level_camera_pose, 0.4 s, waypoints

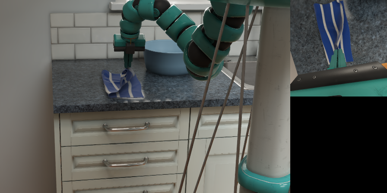R -53 479 1750, -6 93 36, 99 0 15, 2. Camera 591, 1 33 94, 100 -3 0
R487620688494593536599500515002

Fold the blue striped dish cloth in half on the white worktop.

R477618688494593537599500515000
